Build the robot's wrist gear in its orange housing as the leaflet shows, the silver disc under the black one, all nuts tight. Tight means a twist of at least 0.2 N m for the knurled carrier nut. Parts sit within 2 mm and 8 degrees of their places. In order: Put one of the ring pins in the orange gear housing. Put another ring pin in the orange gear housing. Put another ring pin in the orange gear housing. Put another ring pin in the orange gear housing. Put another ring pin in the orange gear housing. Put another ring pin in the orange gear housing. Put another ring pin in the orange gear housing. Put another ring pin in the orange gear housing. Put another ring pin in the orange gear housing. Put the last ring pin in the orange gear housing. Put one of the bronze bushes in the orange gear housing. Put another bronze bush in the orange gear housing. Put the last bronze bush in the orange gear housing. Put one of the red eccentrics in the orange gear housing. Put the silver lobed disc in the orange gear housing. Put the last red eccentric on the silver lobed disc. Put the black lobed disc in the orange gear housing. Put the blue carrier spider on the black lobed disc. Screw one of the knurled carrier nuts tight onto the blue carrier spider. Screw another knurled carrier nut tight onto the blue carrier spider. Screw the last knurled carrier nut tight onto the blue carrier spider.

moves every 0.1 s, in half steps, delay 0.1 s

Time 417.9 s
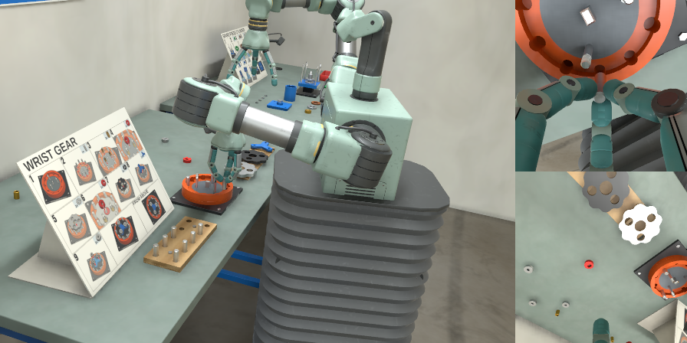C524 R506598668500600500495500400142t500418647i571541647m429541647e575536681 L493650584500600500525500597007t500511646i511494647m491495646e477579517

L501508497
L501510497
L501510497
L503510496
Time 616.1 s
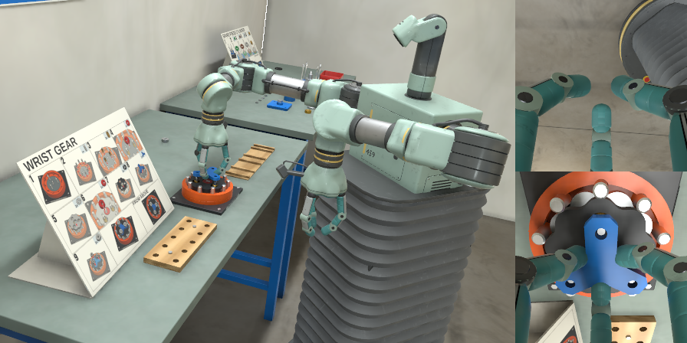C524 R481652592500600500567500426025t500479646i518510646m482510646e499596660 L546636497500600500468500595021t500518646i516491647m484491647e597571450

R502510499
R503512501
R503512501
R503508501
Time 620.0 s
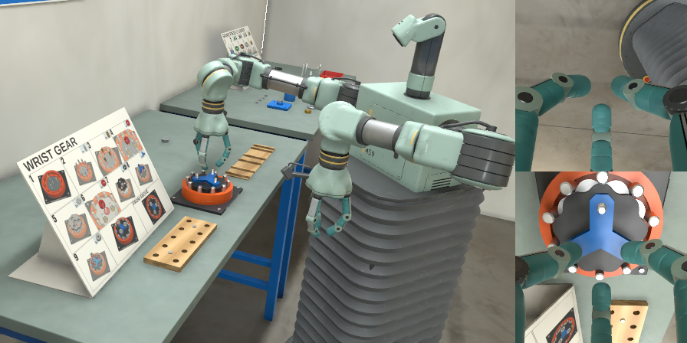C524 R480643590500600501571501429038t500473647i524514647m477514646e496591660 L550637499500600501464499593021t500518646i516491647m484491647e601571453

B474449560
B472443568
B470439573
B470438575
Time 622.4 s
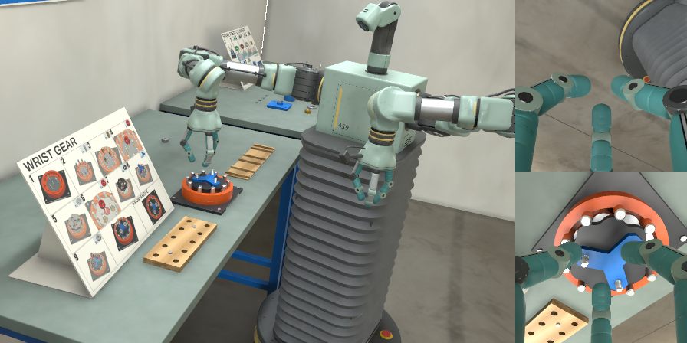C524 R474644599500600500600500498038t500473647i524513647m477514646e459591666 L583636540500600500425500566021t500518646i516491647m484491647e651571525

R450508621500402500500
R452508620500400500500
R451508618501402502500
R452508620501400502500
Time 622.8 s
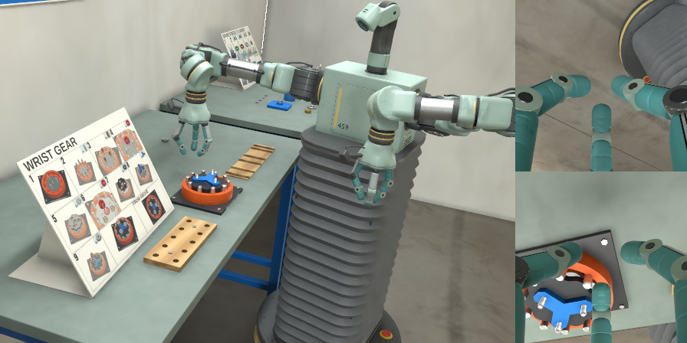C524 R465646620500600499584500554038t500473647i524513647m477514646e461592688 L582636541500600500425500566021t500518646i516491647m484491647e651571525

R452506620501400502500
R450506621500400500500
R450506621502400499500
R450508621502400499500
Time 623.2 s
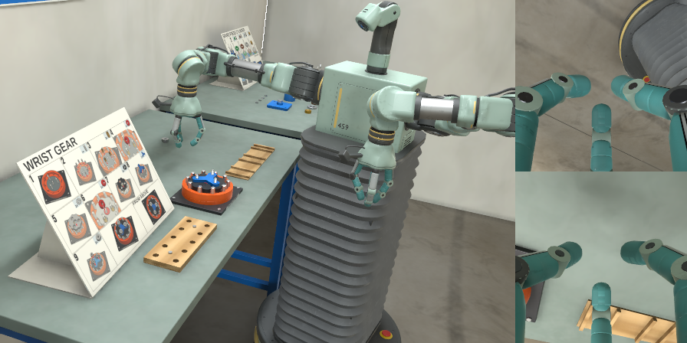C524 R456648641500600499540501592038t500473647i524513647m477514646e467597708 L582636541500600500425500566021t500518646i516491647m484491647e651571525

R451508618501400502500
R451508618501400502500e549522571
R452506620501400502500e550522566
R452506620501400502500
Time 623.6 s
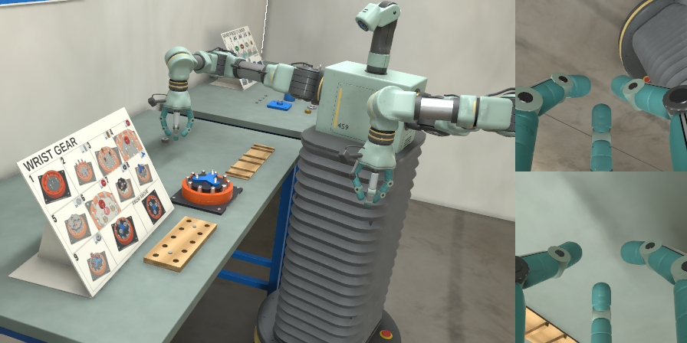C524 R447649661500600500482501598038t500473647i524513647m477514646e476601723 L582636541500600500425500566021t500518646i516491647m484491647e651571525

R452508620500400500500
R453512617501402502500
R455514609501408502500 L503498501
R464520588501428502500e525494525
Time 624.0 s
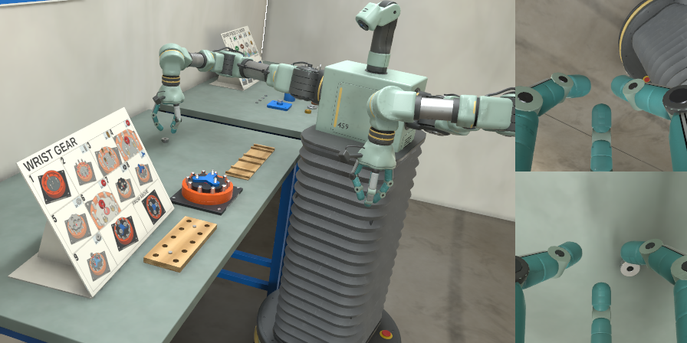C524 R438652682501600499431501572038t500473647i524513647m477514646e484603733 L582636541500600500425500566021t500518646i516491647m484491647e651571525

R474524565501450502500
R486520537500474500500
hold
hold
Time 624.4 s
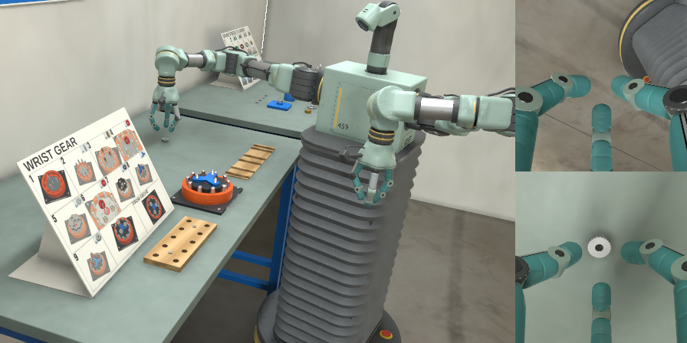C524 R433656693501600499413501549038t500473647i524513647m477514646e488602737 L582636541500600500425500566021t500518646i516491647m484491647e651571525

R503496501501500502500
hold
hold
hold
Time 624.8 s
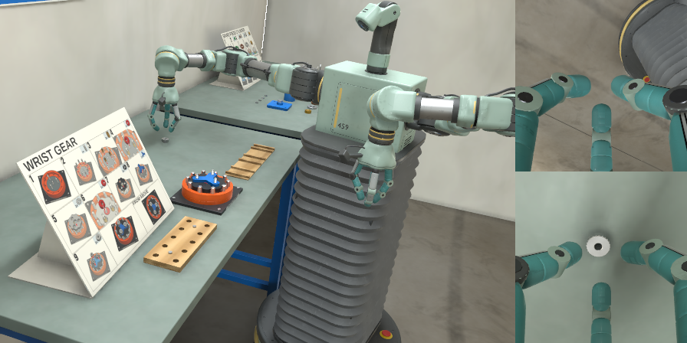C524 R433656693500600500413500549038t500473647i524513647m477514646e489602737 L582636541500600500425500566021t500518646i516491647m484491647e651571525

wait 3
R504496498
hold
hold
R503496501
hold
R504508503
R506528506
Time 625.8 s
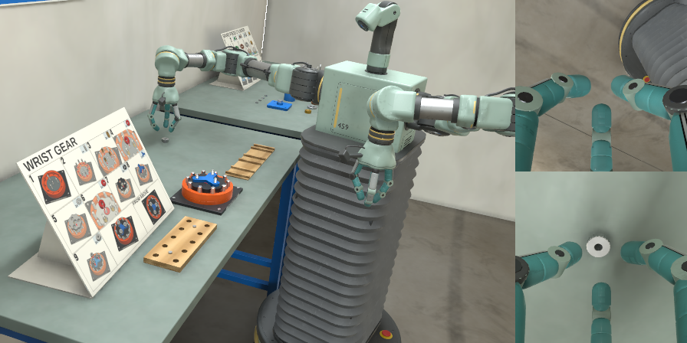C524 R433656693500600500413500549038t500473647i524513647m477514646e488602737 L582636541500600500425500566021t500518646i516491647m484491647e651571525

R508542507
R507544505
R506538503
R504534503e499514498
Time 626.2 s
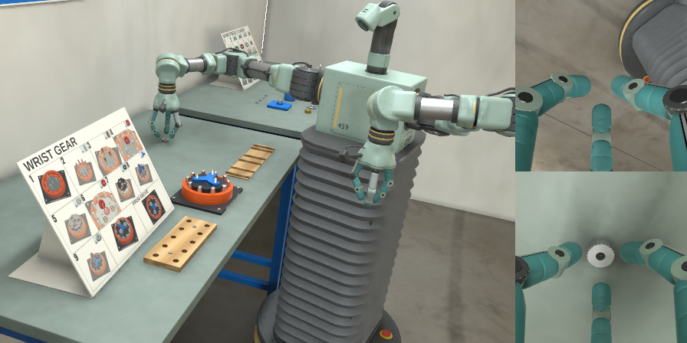C524 R434663694500600500413500549038t500473647i524513647m477514646e489603738 L582636541500600500425500566021t500518646i516491647m484491647e651571525

R503524501e499512498
R503512501e499510498
hold
hold
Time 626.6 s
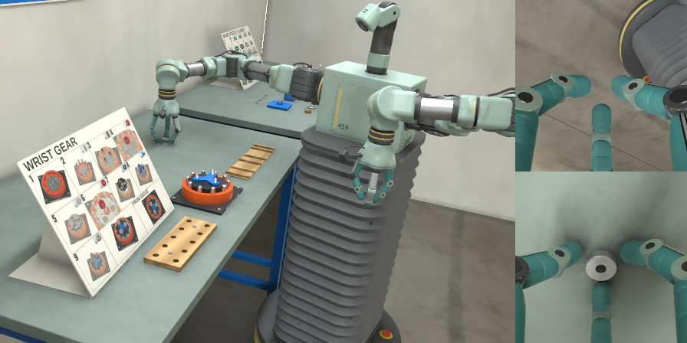C524 R434667694500600500413500549038t500473647i524513647m477514646e490605738 L582636541500600500425500566021t500518646i516491647m484491647e651571525

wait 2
Rt500506500i495497500m503498501
hold
Rt500506500i495497500m503498501
Rt500506500i495497500m505497500
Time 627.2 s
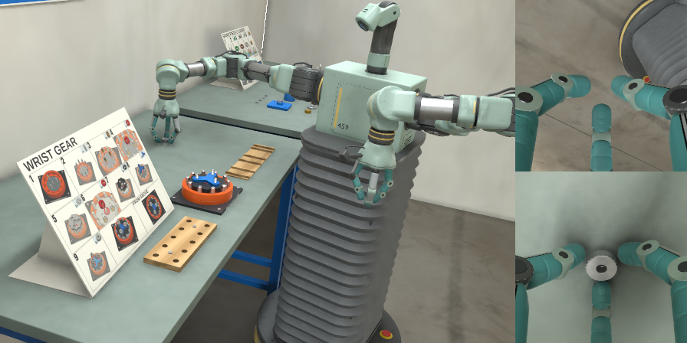C524 R434667694500600500413500549031t500478647i521512647m479513647e490605738 L582636541500600500425500566021t500518646i516491647m484491647e651571525

Rt500506500i495497500m505497500
Rt500506499i495497499m505497499
Rt500503499i497499499m502498499
Rt500507496i491495495m509495495
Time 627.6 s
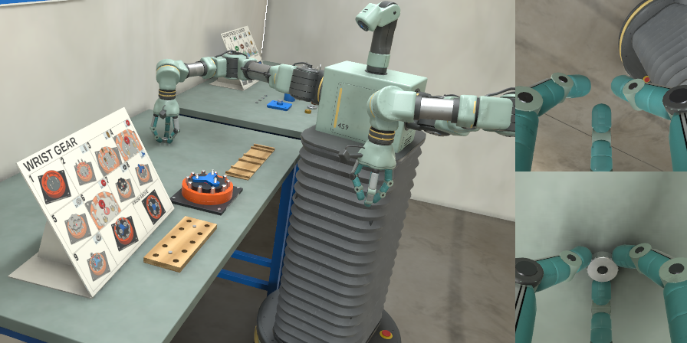C524 R434667694500600500413500549022t500483648i517510648m482510647e490605738 L582636541500600500425500566021t500518646i516491647m484491647e651571525

Rt500512493i485491491m515491491
Rt500515492i481489489m519489489
hold
hold
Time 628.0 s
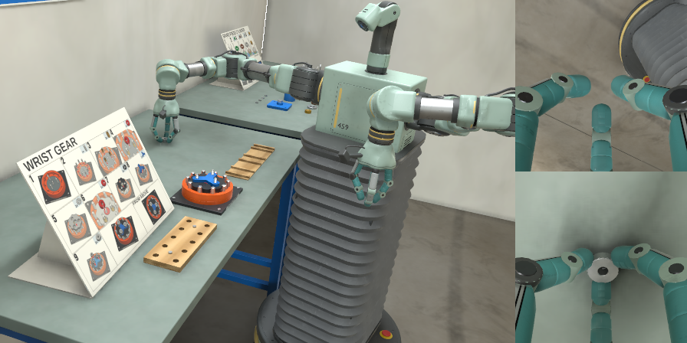C524 R434667694500600500413500549020t500484646i516509646m484510646e490605738 L582636541500600500425500566021t500518646i516491647m484491647e651571525

R507476492500498500500t500513494
R513456479500496500500
R527444451500482500500
R542448427500470500500e477488479
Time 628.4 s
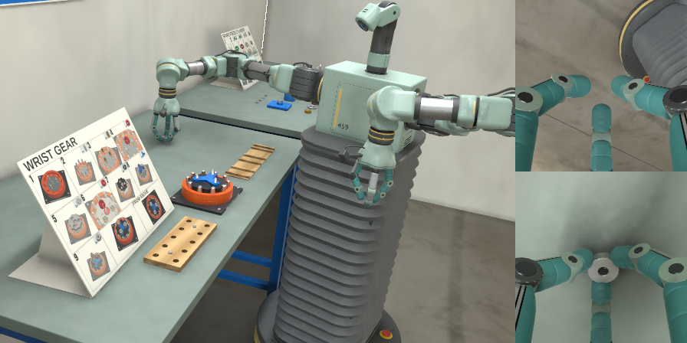C524 R435664692500600500412500548019t500484646i516509646m484510646e489604738 L582636541500600500425500566021t500518646i516491647m484491647e651571525

R553460402500458500500e467492470
R559468392500454500500e464494463
R562474386500450500500e453490453
R564476385500450500500e450490443
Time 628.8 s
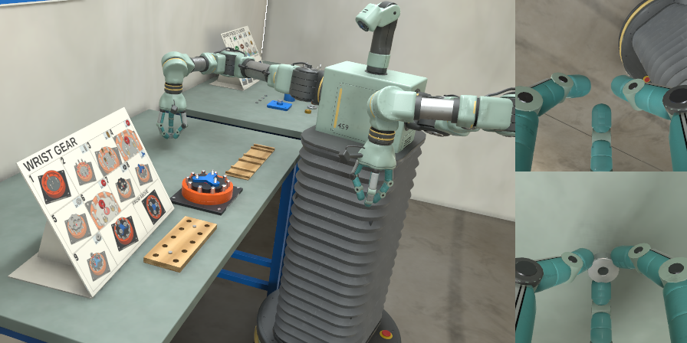C524 R443657678500600500404500529019t500484646i516509646m484510646e485602734 L583636541500600500425500566021t500518646i516491647m484491647e651571525

R565478382500450500500
R565478382499450498500
R565476382499450498500
R564478385499452498500
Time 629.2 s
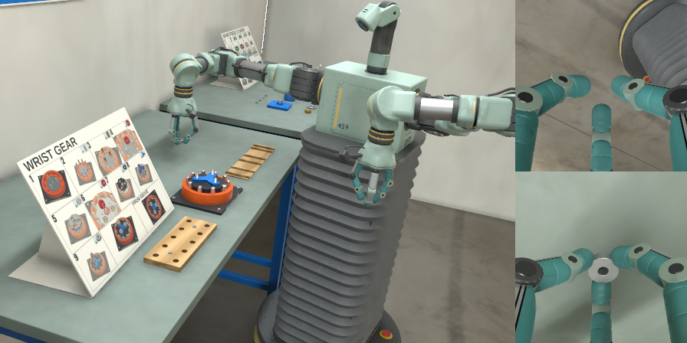C524 R453654657500600500400500499019t500484646i516508646m484510646e476600723 L582636541500600500425500566021t500518646i516491647m484491647e651571525

R564478385500452500500
R564478385500450500500i480491489m518491490
R565476382498450501500
R565476382497450499500e459476376
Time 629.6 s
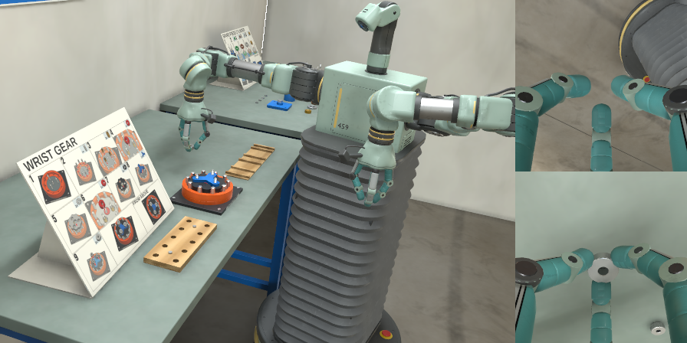C524 R464650637500600501405500470019t500484646i516509646m484510646e467598707 L582636541500600500425500566021t500518646i516491647m484491647e651571525

R563476383497452499500
R562478386499452498500
R559484392500454500500
R555490401500458500500
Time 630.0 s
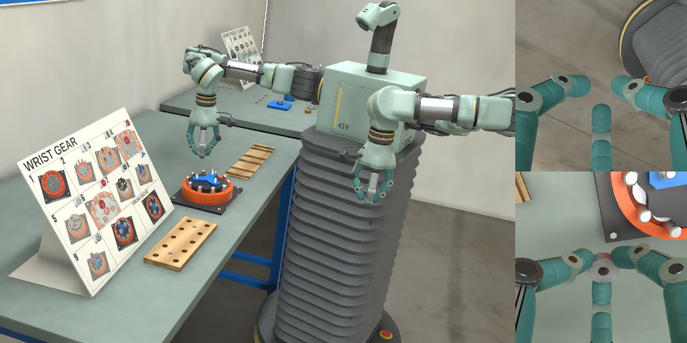C524 R475647616500600500418500443019t500485646i516509646m484510646e460593685 L582636541500600500425500566021t500518646i516491647m484491647e651571525

R544502423500468500500
R532510446498480501500
R519510473
R508504489
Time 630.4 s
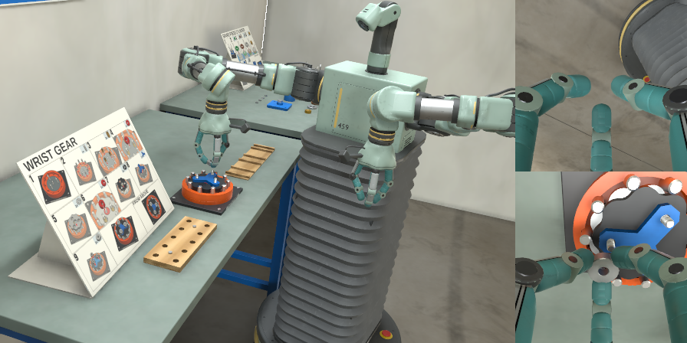C524 R483647601500600501432501427019t500485646i516509646m484510646e459592667 L583636540500600500425500566021t500518646i516491647m484491647e651571525

R504500500499500498500
R501498502
hold
hold
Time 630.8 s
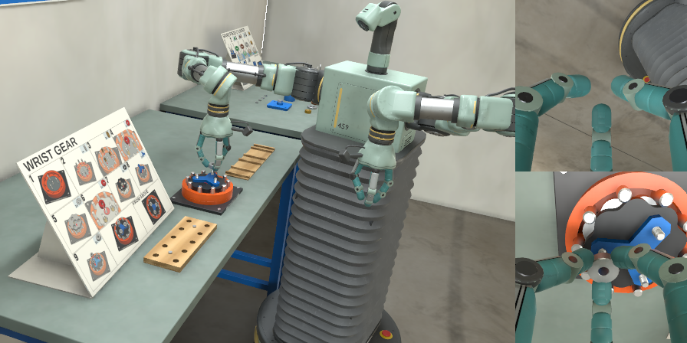C524 R484648600500600500432500426019t500485646i516509646m484510646e459592666 L583636541500600500425500566021t500518646i516491647m484491647e651571525

R501500502
R502506504
R502510504
R504510503
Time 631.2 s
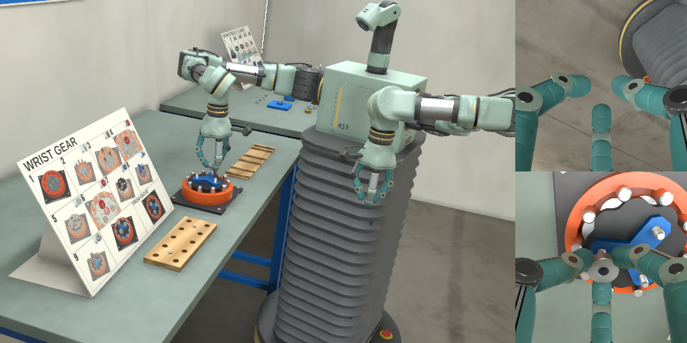C524 R483649600501600500432500426019t500485646i516509646m484510646e459593666 L583636541500600500425500566021t500518646i516491647m484491647e651571525

R503510501
R503510501
R503510501
R503510501i480492489
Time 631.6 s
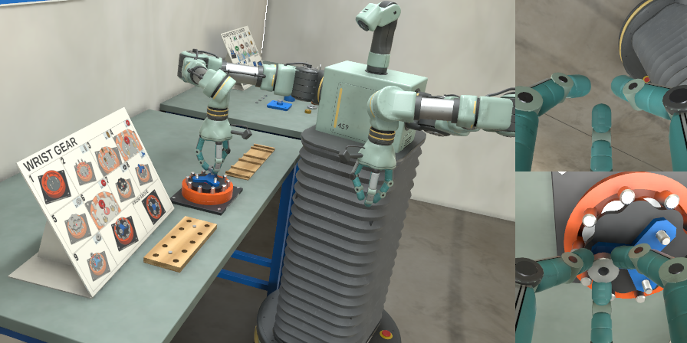C524 R483651600500600500432500426019t500485646i516509646m484510646e459594666 L583636541500600500425500566021t500518646i516491647m484491647e651571525

hold
R503498501
R501496502
hold
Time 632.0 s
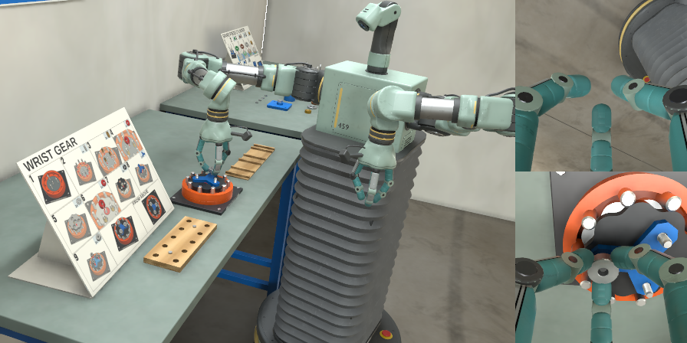C524 R484652600500600500432500426019t500485646i516509646m484510646e459594666 L583636541500600500425500566021t500518646i516491647m484491647e651571525

R501498502
hold
hold
R501498502500508500500
R501498502500548500500i479491489m519490490
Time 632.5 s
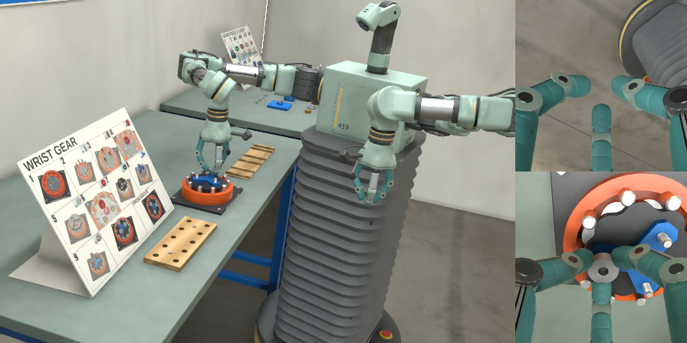C524 R484652600500600500432500426019t500484646i516509646m484510646e459594666 L583636541500600500425500566021t500518646i516491647m484491647e651571525

R501498502501594502500
R501498502501628502500
R501498502500640500500i478492488
R501498502500642500500
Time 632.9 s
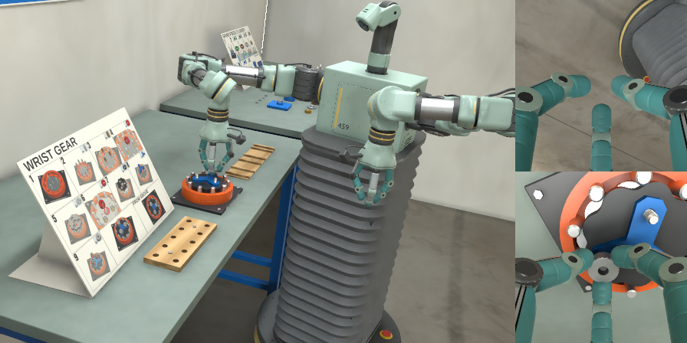C524 R484652600500600500404500471019t500484646i516508646m484510646e459596666 L583636540500600500425500566021t500518646i516491647m484491647e651571525

R499498503500644500500
R500498504501644502500
R500498504500644500500
R500498504500644500500
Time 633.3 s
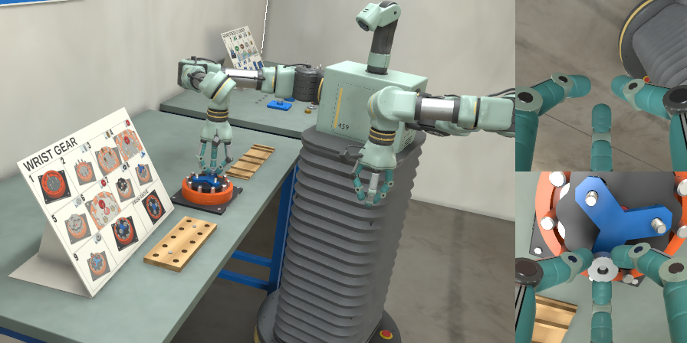C524 R484652600500600500415500553019t500484646i517508646m485510646e459600666 L583636540500600500425500566021t500518646i516491647m484491647e651571525

R501498506500644500500
R501498506500644500500
R503498505500644500500
R503498505502644499500e503536489
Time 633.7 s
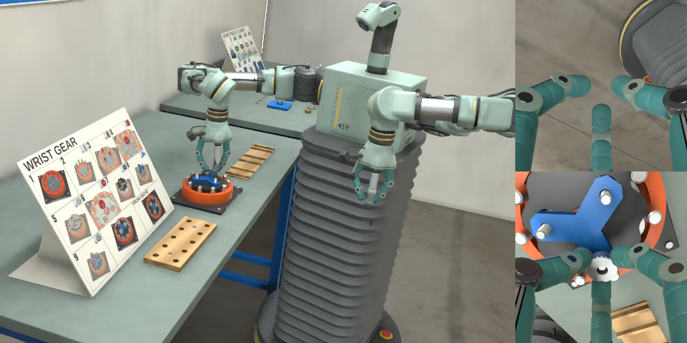C524 R483652600500600499485501599019t500483647i516508646m484509646e459604665 L583636540500600500425500566021t500518646i516491647m484491647e651571525

R503498505502644499500t501515493i477493488m517490490
R503500505502644499500
R506498506502644499500
R506498506502644499500
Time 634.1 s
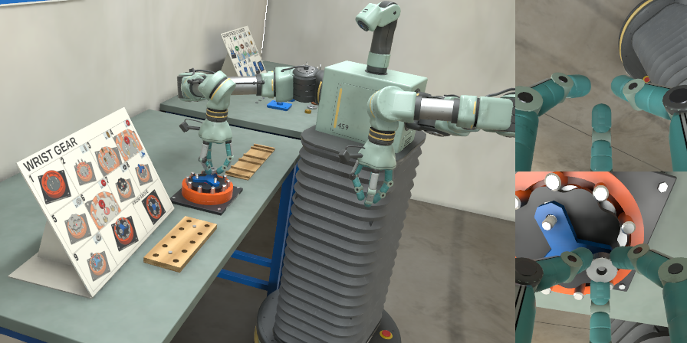C524 R483652600500600499565500576019t500483647i515508646m483508646e459609664 L582636540500600500425500566021t500518646i516491647m484491647e651571525

R506498506502642499500m519492490
R506498503502640499500
R506498503500638500500i480492489m520492490e504516491
R506498503500638500500e502506492
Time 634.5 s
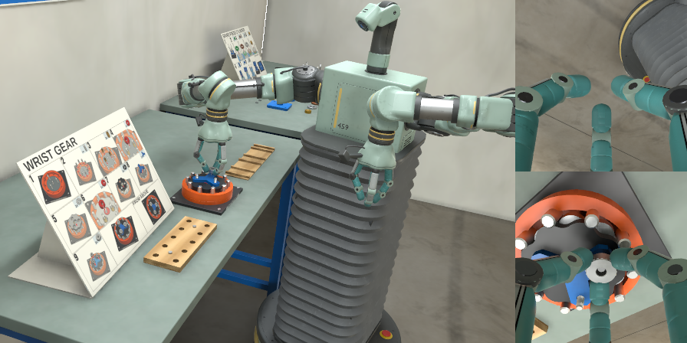C524 R483652600500600500600500501019t500483647i514509646m483509646e460614663 L582636541500600500425500566021t500518646i516491647m484491647e651571525

R505498502500636500500e500498496
R505498502502636499500e501504493
R505498502502636499500e500502496
R505498502500636500500
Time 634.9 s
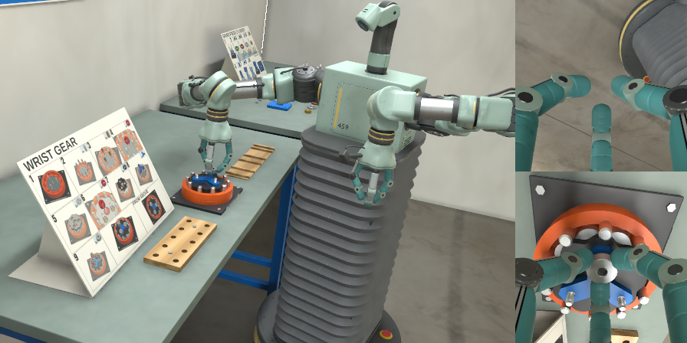C524 R483652600500600500569500428019t500484647i515509646m483509646e460615663 L583636541500600500425500566021t500518646i516491647m484491647e651571525

R503498501500636500500m521491489e502508495
R503498501500638500500
R503498501500640500500
R503498501500614500500
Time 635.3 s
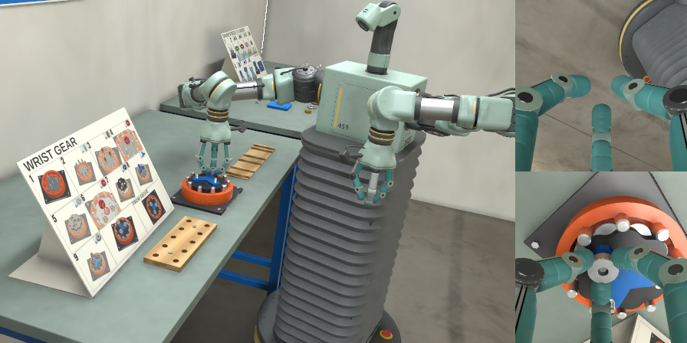C524 R483652600500600500494500400019t500485646i515509646m483510646e461616662 L583636541500600500425500566021t500518646i516491647m484491647e651571525

R503498501500568500500
hold
hold
hold
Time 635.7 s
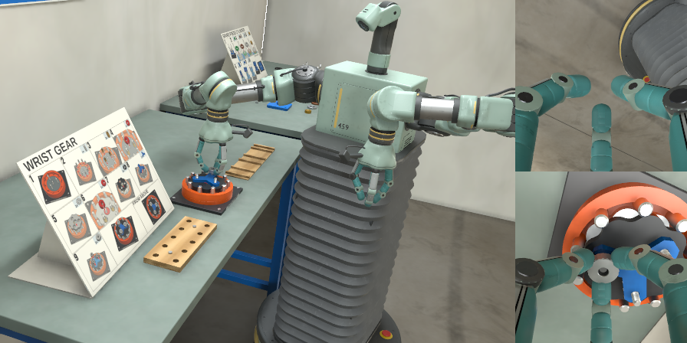C524 R484652600500600500456500410019t500485646i515509646m483510646e461619661 L583636541500600500425500566021t500518646i516491647m484491647e651571525

hold
Ri479490488
R501500502
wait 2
Rt500513494i480491489m520491490
Rt500506497i490495495m510496495
R499500503500490500500t500499500i500500501m500500501
R499500503500452500500t500498500i501501500m499501500e496480505
R501500502500408500500t500497500i502501500m497501500
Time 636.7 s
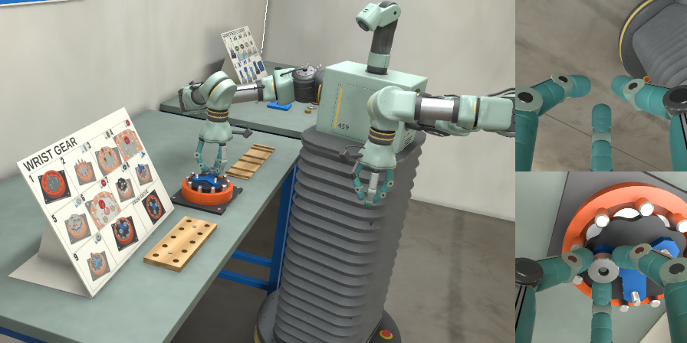C524 R483652600500600500458500409022t500483647i517510647m483511647e461619661 L583636541500600500425500566021t500518646i516491647m484491647e651571525

R501498502500374500500t500497499i502501499m497502499
R503498501500362500500t500494500i504501499m496502500
R501496502500358500500m498501500
R503496501500358500500i502501500
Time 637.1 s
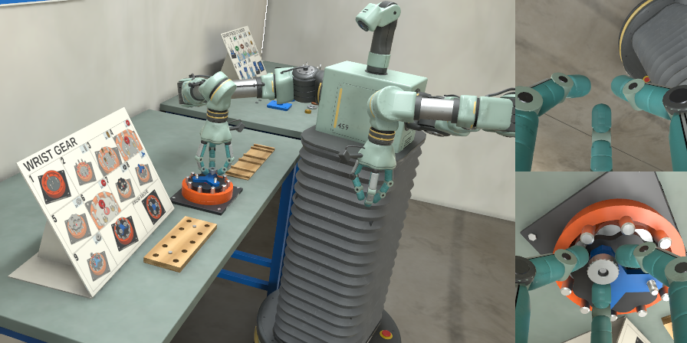C524 R483652600500600500529500404030t500478646i520512646m479512646e460614663 L582636541500600500425500566021t500518646i516491647m484491647e651571525

R503496501499358498500
R502496499499358498500
R500496500500358500500
R501496502500356500500
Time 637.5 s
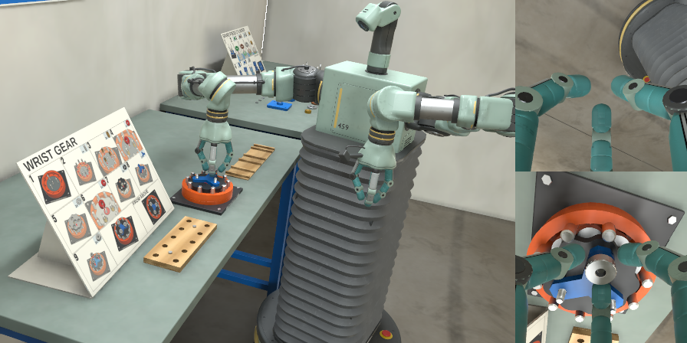C524 R483652600500600500591500458033t500476647i521512646m479512647e459608665 L583636541500600500425500566021t500518646i516491647m484491647e651571525

R503496501500358500500
R503496501500358500500
R503498501500358500500
R501498502500356500500
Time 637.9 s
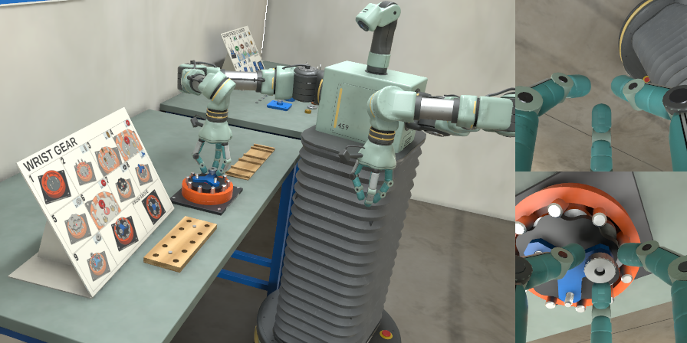C524 R483652600500600500591500541033t500476647i521512646m479512647e459603665 L583636541500600500425500566021t500518646i516491647m484491647e651571525

R501498502500356500500
R501496502498358501500
R503496501500358500500
R503496501500358500500
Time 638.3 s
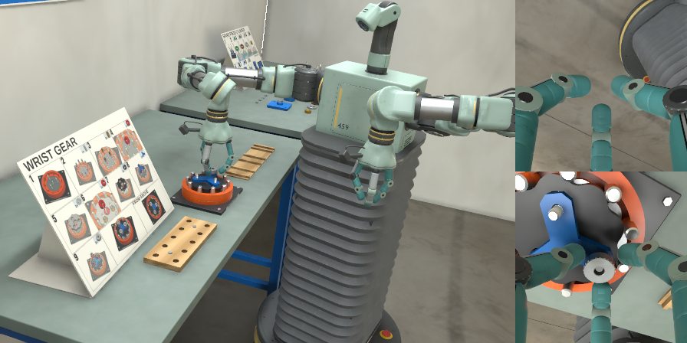C524 R483652600500600500529500596033t500476647i521512646m479512647e459599666 L583636541500600500425500566021t500518646i516491647m484491647e651571525

R503496501500358500500
R501496502500358500500
R501496502500358500500
R501498502500356500500
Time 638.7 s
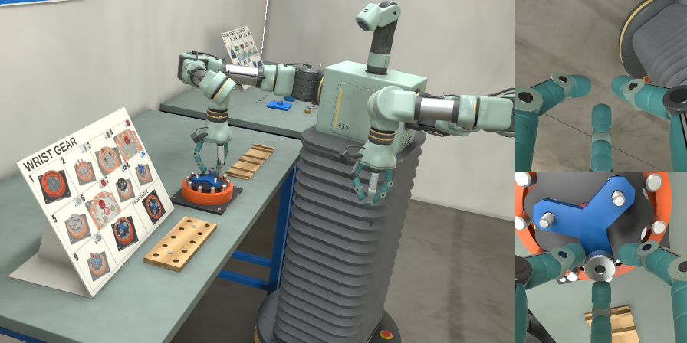C524 R483652600500600500447500585033t500476647i521512646m479512647e459595666 L583636541500600500425500566021t500518646i516491647m484491647e651571525

R503498501500356500500
R503496501500358500500
R503496501500358500500
R503496501500358500500
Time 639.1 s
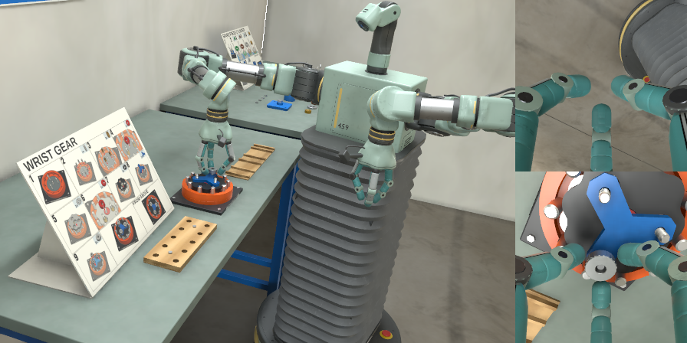C524 R483652600500600500401500515033t500476647i521512646m479512647e459591666 L583636541500600500425500566021t500518646i516491647m484491647e651571525

R500498500500356500500
R501498502500358500500
R500496500500358500500
R503496501500366500500
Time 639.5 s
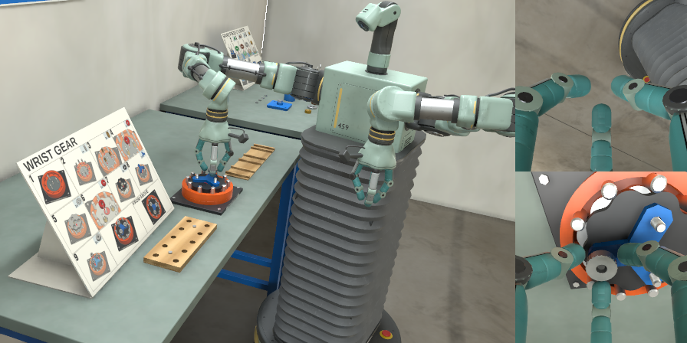C524 R483652600500600500423500436033t500476647i521512646m479512647e459588666 L583636541500600500425500566021t500518646i516491647m484491647e651571525

R503496501500404500500
R503498501500450500500
hold
hold
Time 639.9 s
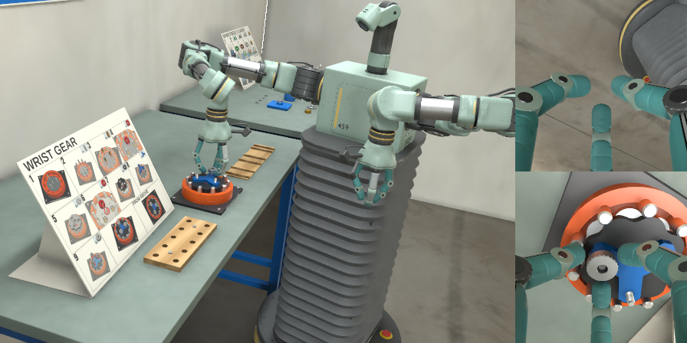C524 R483652600500600500466500406033t500476647i521512646m479512647e460586667 L583636541500600500425500566021t500518646i516491647m484491647e651571525

hold
R503496501t500505500i497498500m503498500
R503494501500510500500i496498500m504497500
R503494501500552500500t500505500i496498500m504497500
R503496501500598500500t500505500i496498500m504497500
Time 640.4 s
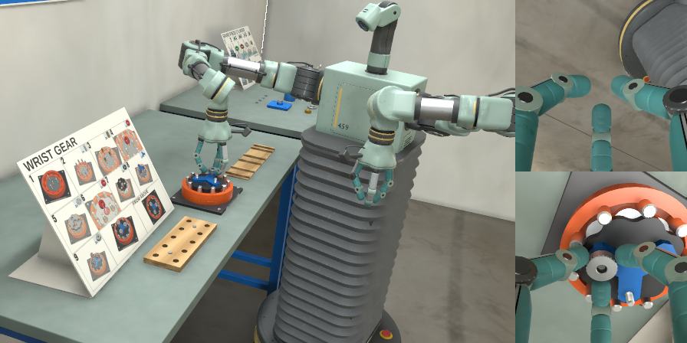C524 R483652600500600500464500407026t500480647i519511647m481511647e460586666 L583636541500600500425500566021t500518646i516491647m484491647e651571525

R501498502500632500500t500501500i496498500m504498500
R501498502500644500500i499500500m505498500
R501498502500648500500t500507497i493496497m506496497
R503498501500648500500t500514494i486492493m512492493
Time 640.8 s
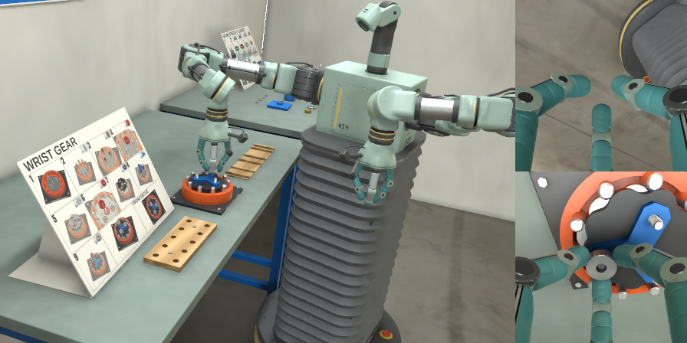C524 R483651600500600500410500457023t500480648i517510647m485510647e459589666 L583636541500600500425500566021t500518646i516491647m484491647e651571525

R503498501500648500500t500519491i481489488m516488488
R503498501500648500500m516488489
R501496502500648500500i482490489
R501496502500648500500t500517492i483490490m515488490
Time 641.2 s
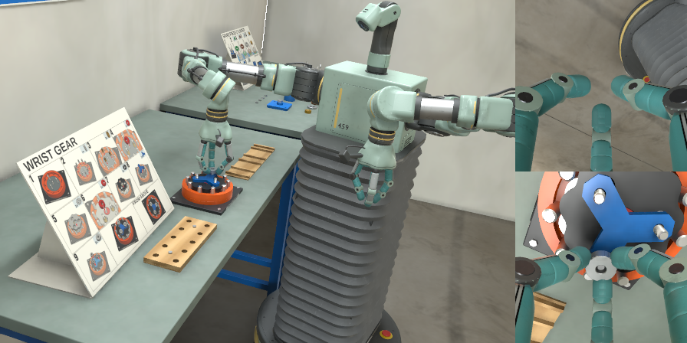C524 R483652600500600500409500543019t500482647i515509646m486510646e459592666 L583636541500600500425500566021t500518646i516491647m484491647e651571525

R501496502501648502500m515487490
R501496502501648502500
R501496502501648502500
R501496502500648500500
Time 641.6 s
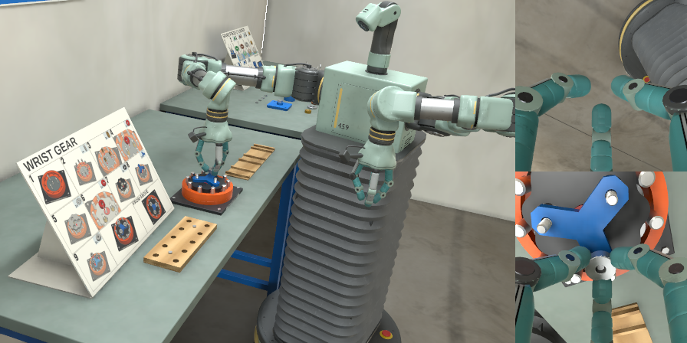C524 R483652600500600500475500597019t500482647i515508646m486509646e459596666 L583636541500600500425500566021t500518646i516491647m484491647e651571525

R501496502500648500500
R501496502500648500500
R501496502500648500500i484490491m515486490e501516493
R501496502500648500500
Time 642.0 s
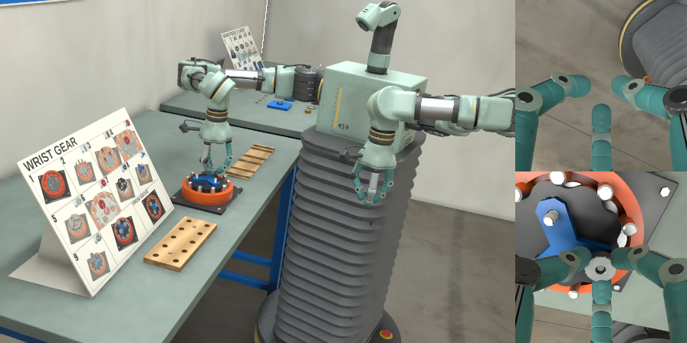C524 R483652600500600500559500581019t500482647i515509646m485509646e459600666 L583636541500600500425500566021t500518646i516491647m484491647e651571525

R501496502501648502500
R501496502501648502500
R501496502500648500500m516485489
R501496502500648500500
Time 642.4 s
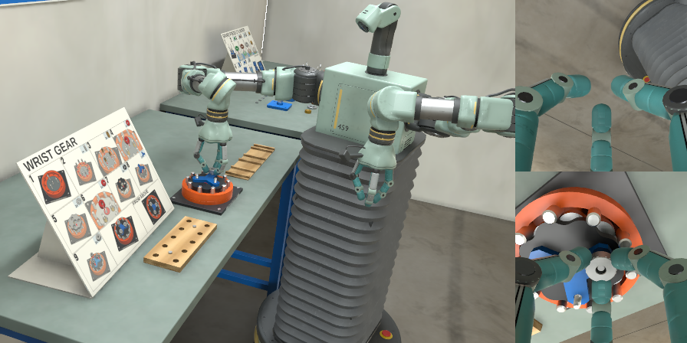C524 R483652600500600500600500505020t500482647i515509646m485509646e459604665 L583636540500600500425500566021t500518646i516491647m484491647e651571526

R501496502500648500500
R501496502500648500500
R501496502500648500500i485488490
R501496502500648500500
